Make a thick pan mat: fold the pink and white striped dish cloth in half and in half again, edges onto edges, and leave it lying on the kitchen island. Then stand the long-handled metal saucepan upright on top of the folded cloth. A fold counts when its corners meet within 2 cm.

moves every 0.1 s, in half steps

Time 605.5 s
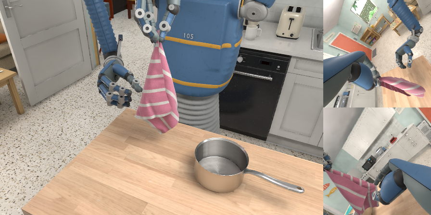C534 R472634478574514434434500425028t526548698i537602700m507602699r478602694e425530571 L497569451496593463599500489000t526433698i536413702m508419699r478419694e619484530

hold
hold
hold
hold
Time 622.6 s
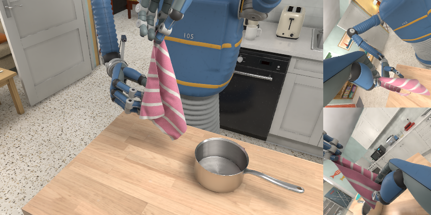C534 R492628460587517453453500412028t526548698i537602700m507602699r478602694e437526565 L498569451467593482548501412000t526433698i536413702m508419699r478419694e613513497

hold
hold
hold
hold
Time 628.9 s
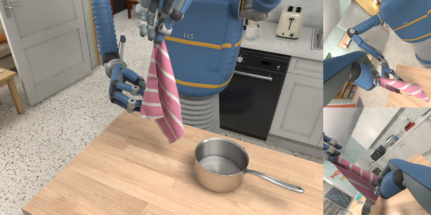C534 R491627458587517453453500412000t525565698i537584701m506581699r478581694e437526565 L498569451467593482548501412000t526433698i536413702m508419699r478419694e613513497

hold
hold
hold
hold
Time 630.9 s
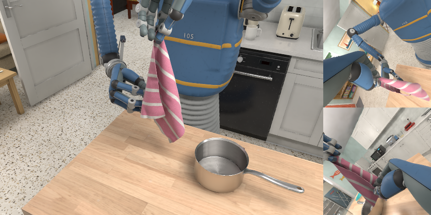C534 R491627458587517453453500412000t525565698i537584701m506581699r478581694e437526565 L498569451467593482548501412000t526433698i536413702m508419699r478419694e613513497

hold
hold
hold
hold
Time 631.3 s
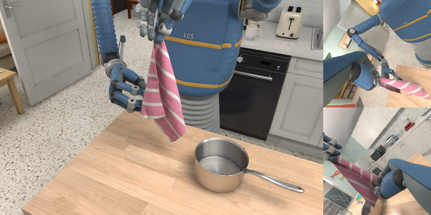C534 R491627458587517453453500412000t525565698i537585701m506581699r478581694e437526565 L498569451467593482548501412000t526433698i536413702m508419699r478419694e613513497

hold
hold
hold
hold
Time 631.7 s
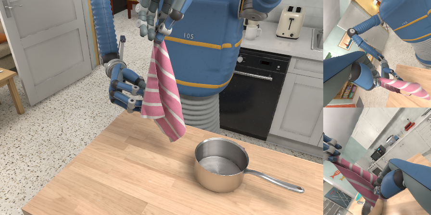C534 R491627458587517453453500412000t525565698i537585701m506581699r478581694e437526565 L498569451467593482548501412000t526433698i536413702m508419699r478419694e613513497

hold
hold
hold
hold
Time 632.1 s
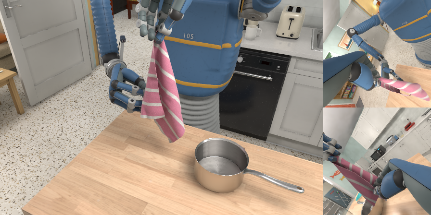C534 R491627458587517453453500412000t525565698i537585701m506581699r478581694e437526565 L498569451467593482548501412000t526433698i536413702m508419699r478419694e613513497

hold
hold
hold
hold
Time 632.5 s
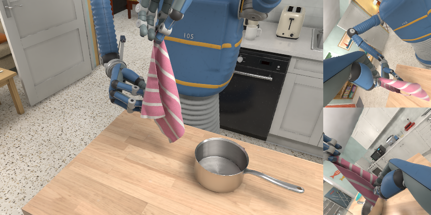C534 R491627458587517453453500412000t525565698i537585701m506581699r478581694e437526565 L498569451467593482548501412000t526433698i536413702m508419699r478419694e613513497

hold
hold
hold
hold
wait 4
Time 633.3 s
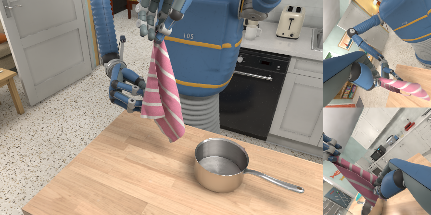C534 R491627458587517453453500412000t525565698i537585701m506581699r478581694e437526565 L498569451467593482548501412000t526433698i536413702m508419699r478419694e613513497

hold
hold
hold
hold
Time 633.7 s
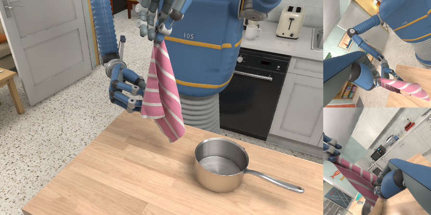C534 R491627458587517453453500412000t525565698i537585701m506581699r478581694e437526565 L498569451467593482548501412000t526433698i536413702m508419699r478419694e613513497

hold
hold
hold
hold
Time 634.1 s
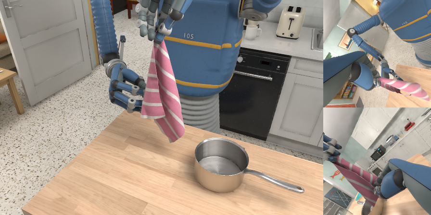C534 R491627458587517453453500412000t525565698i537585701m506581699r478581694e437526565 L498569451467593482548501412000t526433698i536413702m508419699r478419694e613513497

hold
hold
hold
hold
hold
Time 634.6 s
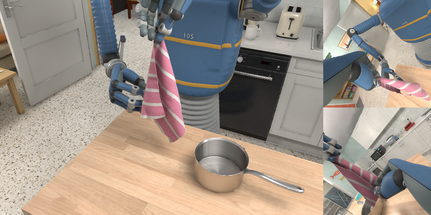C534 R491627458587517453453500412000t525565698i537585701m506581699r478581694e437526565 L498569451467593482548501412000t526433698i536413702m508419699r478419694e613513497

hold
hold
hold
hold
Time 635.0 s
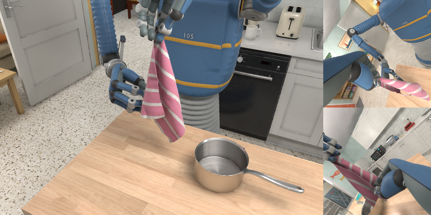C534 R491627458587517453453500412000t525565698i537585701m506581699r478581694e437526565 L498569451467593482548501412000t526433698i536413702m508419699r478419694e613513497

hold
hold
hold
hold
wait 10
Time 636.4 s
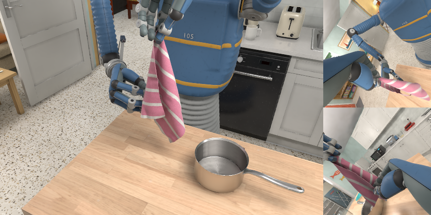C534 R491627458587517453453500412000t526565698i537585701m506581699r478581694e437526565 L498569451467593482548501412000t526433698i536413702m508419699r478419694e613513497

hold
hold
hold
hold
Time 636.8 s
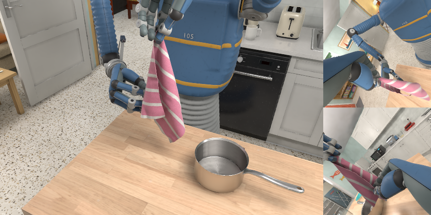C534 R491627458587517453453500412000t526565698i537585701m506581699r478581694e437526565 L498569451467593482548501412000t526433698i536413702m508419699r478419694e613513497

hold
hold
hold
hold
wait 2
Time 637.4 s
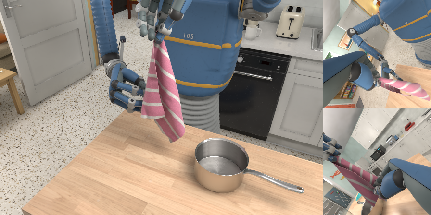C534 R491627458587517453453500412000t526565698i537585701m506581699r478581694e437526565 L498569451467593482548501412000t526433698i536413702m508419699r478419694e613513497

hold
hold
hold
hold
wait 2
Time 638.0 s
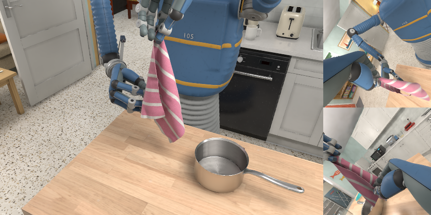C534 R491627458587517453453500412000t526565698i537585701m506581699r478581694e437526565 L498569451467593482548501412000t526433698i536413702m508419699r478419694e613513497

hold
hold
hold
hold
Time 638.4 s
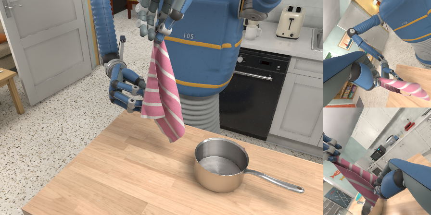C534 R491627458587517453453500412000t526565698i537585701m506581699r478581694e437526565 L498569451467593482548501412000t526433698i536413702m508419699r478419694e613513497

hold
hold
hold
hold
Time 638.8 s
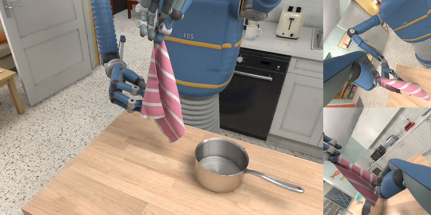C534 R491627458587517453453500412000t526566698i537585701m506581699r478581694e437526565 L498569451467593482548501412000t526433698i536413702m508419699r478419694e613513497

hold
hold
hold
hold
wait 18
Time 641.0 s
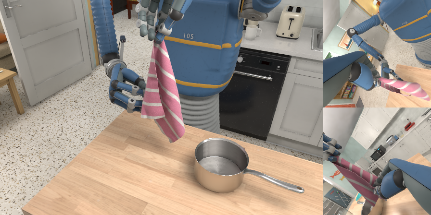C534 R491627458587517453453500412000t525566698i537585701m506581699r478581694e437526565 L498569451467593482548501412000t526433698i536413702m508419699r478419694e613513497

hold
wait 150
R493494509502500504500 L499500506500492498500
R485490514505500508500 L499502506502482498500
R474486523507500513500 L499504508504468496500
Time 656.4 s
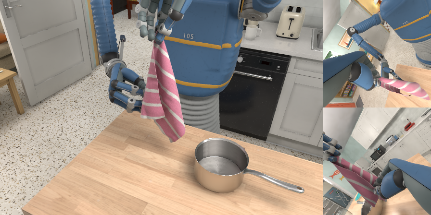C534 R490627459587519454453500412000t525566698i537585701m506581699r478581694e438525566 L498569450468593482551500414000t526433698i536413702m508419699r478419694e614513498

R469482527510500519500 L499504510505460493500
R465480532510500521500 L499504510505454493500
R463478532512500523500 L499504508505452493500
R463480532512500523500 L499506506505450493500
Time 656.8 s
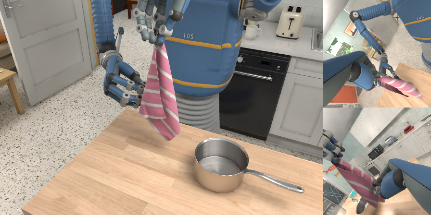C534 R485626463584530455452500412000t525566698i537585701m506581699r478581694e440515571 L498571451477595478570500428000t526433698i536413702m508419699r478419694e618508502

R461480530512500523500 L499506506505450493500
R461478532512498523500e529448531 L499510508506452495500
R459474534513498525500 L501510510508452497500
R460470538513496527500 L501514514508452499500
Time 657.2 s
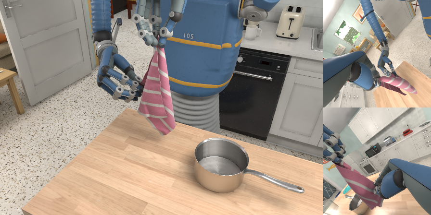C534 R479624468579543457453500412000t525566698i537585701m506581699r478581694e445505578 L498573452487596477586500450000t526433698i536413702m508419699r478419694e620501508

R460466538515498529500 L504514516508452499500
R460464538515496531500 L504516518508452499500
R460464540515496531500 L504516518510452497500
R460466540515496531500 L502516516510450499500
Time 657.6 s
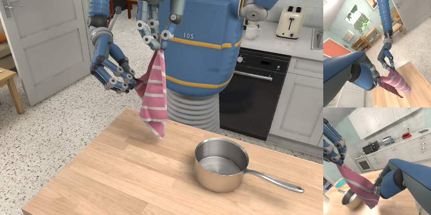C534 R472620474572558463454500411000t525566698i537585701m506581699r478581694e452495586 L499576454494598480597501474000t526433698i536413702m508419699r478419694e621494515

R458466539515498531500 L502516516510450499500
R460466538515498531500 L502518516510452499500
R460466538515498531500e541462542 L504518516508452497500
R464466538515496531500e542466538 L504518518508452499500
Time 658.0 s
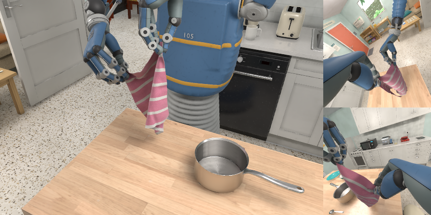C534 R465616480562572469455500411000t525566698i537586702m506581699r478581694e459486595 L500579456499599485600501501000t526433698i536413702m508419699r478419694e618487524

R470466535515496531500e546470535 L502520522506452499500
R475466531515498531500e549472531 L503522526506450501500
R479464528515498531500e557476528 L501526530504450502500
R483464528513500533500e571478521 L501526530504450502500
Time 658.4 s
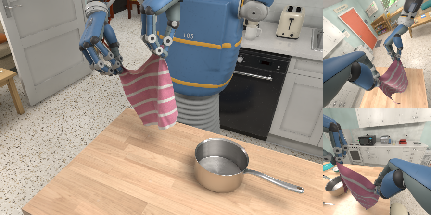C534 R459612486549584476456501410000t525567698i537586702m506582699r478581694e467480603 L500583459502600490596501528000t526433698i536413702m508419699r478419694e611480536

R485464528513498533500e586484513 L501528532502452502500
R485466528513500533500e603490503 L501528532502452504500
R487468528515498531500e606496499 L503528530502452504500
R485468528515500531500e608502495 L501528530502450504500
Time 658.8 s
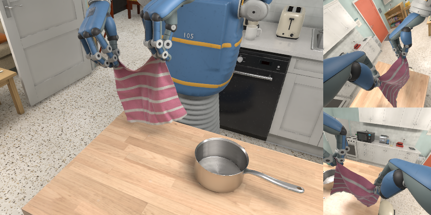C534 R456607490536592482456500410000t525567698i537586702m506582699r478581694e482477607 L500588464502600493587502550000t526433698i536413702m508419699r478419694e601475550

R487468528517498530500e608508493 L503528530504450502500
R485468528515500533500e612514490 L501530532504450502500
R485468528517500532500e611520488 L501528532504450502500
R485470528515500533500e609524487 L501530532504450502500
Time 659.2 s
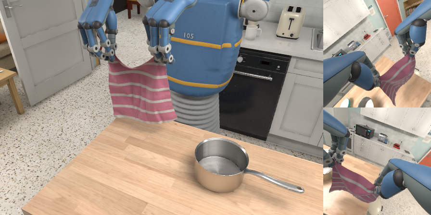C534 R452603494520597490456500410000t525567697i537586702m506582699r478581694e500477608 L501593468501600497570501572000t526433698i536413702m508419699r478419694e586474566

R487470528515500531500e595524488 L501528530504452502500e392524584
R490478523515498527500e567520489 L503524526502460500500e418522559
R492482517512498519500e535514490 L502518520502468500500e447516532
R495490509509498511500e513508489 L501510514e471510509
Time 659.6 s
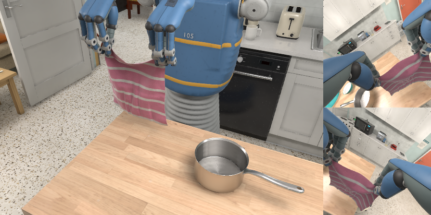C534 R449599499503600498456500410000t525567697i537586702m506582699r478581694e513480609 L501598473500600499548500588000t526433698i536413702m508419699r478419694e573476579

Le484506498
hold
hold
hold
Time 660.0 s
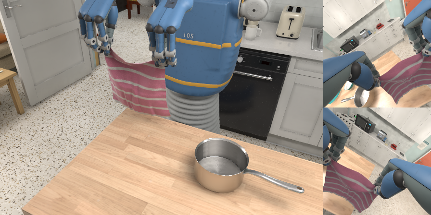C534 R448598499501600501456501410000t525567697i537586702m506582699r478581694e513480609 L501599474501600500544500590000t526433698i536413702m508419699r478419694e572476580

hold
hold
hold
Le500502484
